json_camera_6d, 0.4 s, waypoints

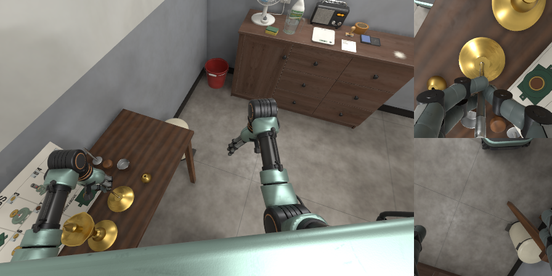R 165 44 773, 0 54 84, -100 8 -5, 126, tips 0 -75 146, 12 74 147, -12 74 147. L -400 193 748, -1 54 84, -97 20 -14, 0, tips 0 8 145, 12 -2 144, -12 -7 147. Base. Camera 1693, 0 -54 -84
{"right": {"position": [0.165, 0.044, 0.773], "rotation": [0.098, 0.838, -0.536, -0.995, 0.083, -0.053], "gripper": 0.126, "thumb": [0.000, -0.075, 0.146], "index": [0.012, 0.074, 0.147], "middle": [-0.012, 0.074, 0.147]}, "left": {"position": [-0.400, 0.193, 0.748], "rotation": [0.239, 0.819, -0.521, -0.971, 0.196, -0.137], "gripper": 0.000, "thumb": [0.000, 0.008, 0.145], "index": [0.012, -0.002, 0.144], "middle": [-0.012, -0.007, 0.147]}, "base": [0.000, 0.000, 0.000]}

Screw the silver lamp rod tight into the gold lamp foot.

{"right": {"position": [0.165, 0.044, 0.773], "rotation": [0.098, 0.839, -0.535, -0.995, 0.082, -0.054], "gripper": 0.126, "thumb": [0.000, -0.075, 0.146], "index": [0.012, 0.074, 0.147], "middle": [-0.012, 0.074, 0.147]}, "left": {"position": [-0.402, 0.193, 0.749], "rotation": [-0.661, 0.629, -0.409, -0.750, -0.558, 0.354], "gripper": 0.000, "thumb": [0.000, -0.002, 0.141], "index": [0.012, 0.000, 0.143], "middle": [-0.012, 0.002, 0.143]}, "base": [0.000, 0.000, 0.000]}
